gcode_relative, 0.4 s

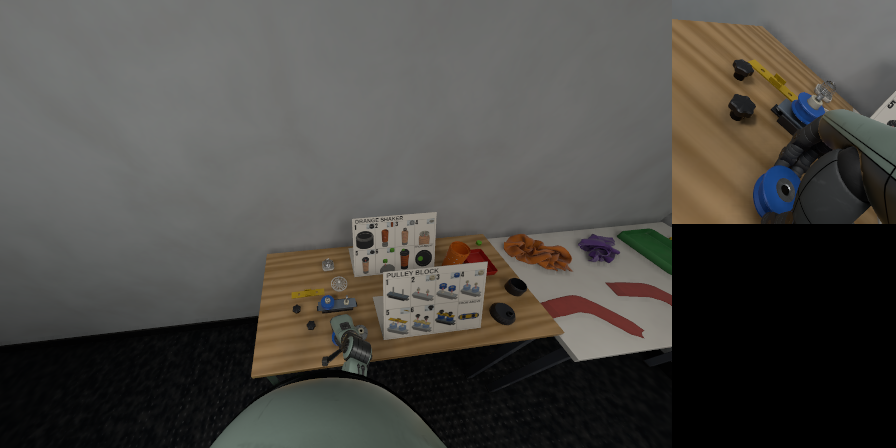R 454 -46 20, 3 0 -100, 98 17 3, 43, tips 19 25 148, 31 87 150, 8 87 150, -13 48 73. Base. Head -5 43. Camera 112 -7 976, 72 -6 -69, -8 -100 0

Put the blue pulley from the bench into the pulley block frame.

G91 G1 X0.9 Y0.0 Z15.3 A0.0 B0.0 C0.0 S28.1
M100 (ring) 0.0 1.3 -4.3
